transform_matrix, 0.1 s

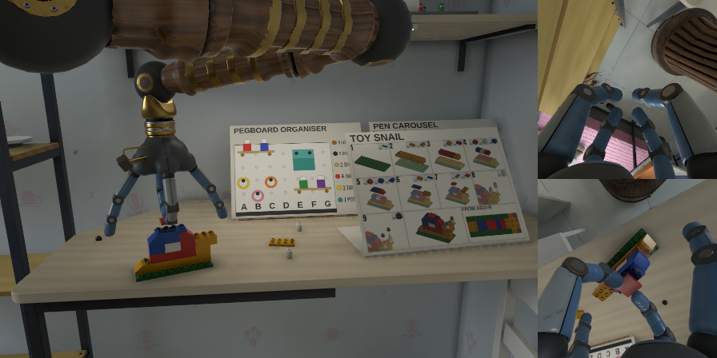R 500 -145 109, 0 0 -100, 85 53 0, 25, tips 0 -22 162, 115 0 177, 0 22 162, -116 0 177. L 386 429 294, 0 0 -100, 0 -100 0, 30, tips 0 25 178, 25 0 178, 0 -25 178, -25 0 178. Camera -227 -487 374, 96 17 -23, 17 -99 -2
right matrix: -0.534 0.845 0.003 0.500 0.845 0.534 -0.005 -0.145 -0.005 0.000 -1.000 0.109; gripper: 0.025; thumb: 0.000 -0.022 0.162; index: 0.115 0.000 0.177; middle: 0.000 0.022 0.162; ring: -0.116 0.000 0.177
left matrix: 1.000 -0.004 0.001 0.386 -0.004 -1.000 0.003 0.429 0.001 -0.003 -1.000 0.294; gripper: 0.030; thumb: 0.000 0.025 0.178; index: 0.025 0.000 0.178; middle: 0.000 -0.025 0.178; ring: -0.025 0.000 0.178

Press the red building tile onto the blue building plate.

right matrix: -0.539 0.842 -0.004 0.501 0.842 0.539 -0.004 -0.146 -0.001 -0.006 -1.000 0.106; gripper: 0.010; thumb: 0.000 -0.018 0.159; middle: 0.000 0.015 0.158
left matrix: 1.000 -0.004 0.002 0.386 -0.004 -1.000 0.002 0.428 0.002 -0.002 -1.000 0.295; ring: -0.025 0.000 0.179
